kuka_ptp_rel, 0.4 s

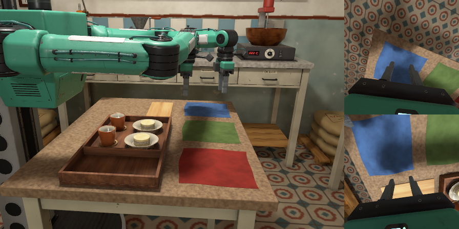R joints 87 -5 -85 78 -94 94 -97, 541 167 90, 0 0 -100, -2 -100 0, 41. L joints 87 34 -83 78 86 -95 -125, 697 215 93, -1 0 -100, 19 -98 0, 42. Torso joints 533. Base. Camera 549 -914 373, -6 94 -34, 100 6 1

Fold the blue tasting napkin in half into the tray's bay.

R: PTP_REL {A1 0.13, A2 -5.57, A3 -0.39, A4 -8.75, A5 -0.38, A6 -0.62, A7 -1.82}
R: GRIP(40.6)
L: PTP_REL {A1 0.38, A2 -1.34, A3 -1.73, A4 -0.77, A5 0.18, A6 1.66, A7 -10.42}
